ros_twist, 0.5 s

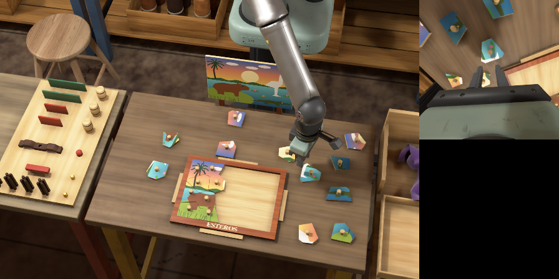R 548 204 59, 0 0 -100, 95 -32 0, 28. Base. Camera 1502 222 1480, -55 -17 -81, -22 97 -5

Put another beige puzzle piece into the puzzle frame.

twist: {linear: {x: -0.139, y: 0.160, z: -0.004}, angular: {x: 0.01, y: 0.00, z: 0.39}}
gripper: {position: 0.028}
cmd_vel: {linear: {x: 0.000, y: 0.000}, angular: {z: 0.000}}
